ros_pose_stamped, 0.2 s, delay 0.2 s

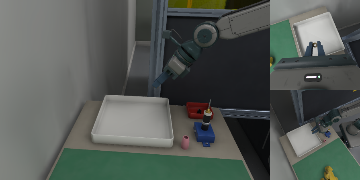R 613 30 193, 60 4 -80, 6 -100 0, 15. Camera 438 699 523, 32 -83 -46, -93 -37 2
pose: {position: {x: 0.6135, y: 0.0296, z: 0.1925}, orientation: {x: -0.949, y: -0.028, z: -0.315, w: 0.010}}
gripper: {position: 0.0146}

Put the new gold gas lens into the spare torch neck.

pose: {position: {x: 0.5140, y: 0.0143, z: 0.1940}, orientation: {x: -0.949, y: -0.008, z: -0.315, w: 0.002}}
gripper: {position: 0.0005}
